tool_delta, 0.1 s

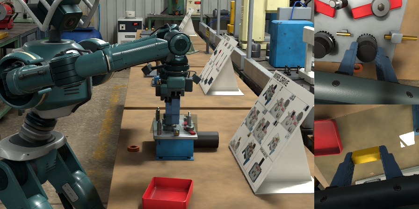R 55 375 1418, 0 100 0, 6 0 100, 43. L 44 440 1643, 0 100 0, -14 0 -99, 31. Base. Camera 554, 0 23 97, 100 -1 0

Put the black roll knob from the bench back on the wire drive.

R500500499500500500490 L499500502500500557469 B500500500
